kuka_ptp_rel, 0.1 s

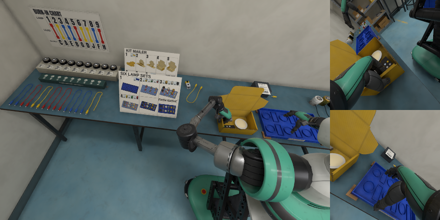R joints 18 73 -30 136 35 -66 57, 417 -232 963, 8 1 -100, 100 5 8, 96, tips 15 -10 124, 21 103 125, 4 103 125, -13 104 121, -28 102 103. L joints 46 48 -57 91 94 -69 -68, 439 151 855, 0 0 -100, 9 100 0, 3, tips 16 -35 123, 20 -54 125, 3 -53 125, -12 -51 121, -26 -50 109. Torso joints 315. Base. Camera -142 527 1746, 58 2 -82, 10 -99 5

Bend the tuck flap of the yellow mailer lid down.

L: PTP_REL {A1 0.24, A2 -0.58, A3 -0.13, A4 -0.35, A5 -0.35, A6 0.15, A7 0.87}
L: GRIP(0.0)
L: SET_thumb({thumb_x -1.2, thumb_y -0.1, thumb_z 0.0})
